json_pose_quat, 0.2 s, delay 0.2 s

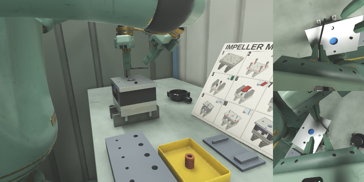R 487 92 227, -42 52 -74, 78 62 0, 30. L 425 176 200, 0 0 -100, -45 -89 0, 4. Base. Camera 265 -479 287, 26 92 -27, 95 -29 -7
{"right": {"position": [0.487, 0.092, 0.227], "rotation": [0.324, -0.406, -0.840, -0.156], "gripper": 0.030}, "left": {"position": [0.425, 0.176, 0.200], "rotation": [0.000, 0.973, -0.229, 0.000], "gripper": 0.004}, "base": [0.000, 0.000, 0.000]}

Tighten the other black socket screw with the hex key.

{"left": {"position": [0.424, 0.174, 0.198], "rotation": [-0.003, 0.947, -0.323, 0.000], "gripper": 0.000}}
